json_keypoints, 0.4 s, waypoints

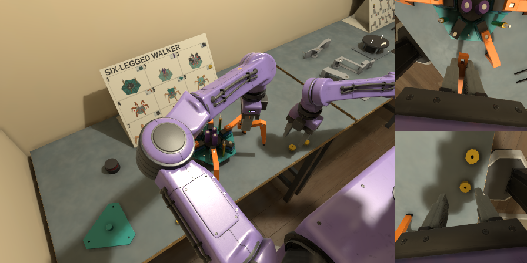R 369 -214 61, 2 5 -100, -98 -19 -3, 50. L 452 -43 164, 0 0 -100, 79 -61 0, 15. Base. Camera 100 361 745, 54 -34 -77, -55 -83 -2
{"right": {"points": [366.9, -220.5, 180.9, 403.8, -207.4, 62.1, 334.7, -221.2, 60.1]}, "left": {"points": [452.0, -43.2, 283.6, 466.2, -53.9, 163.7, 438.2, -32.5, 163.6]}, "base": [0.0, 0.0, 0.000]}

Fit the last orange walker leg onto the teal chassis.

{"right": {"points": [359.1, -215.6, 176.4, 392.9, -204.6, 56.5, 325.8, -226.2, 56.3]}, "left": {"points": [446.4, -5.8, 236.7, 453.8, -17.1, 116.7, 440.4, 6.8, 116.8]}, "base": [-0.1, 0.0, 0.000]}
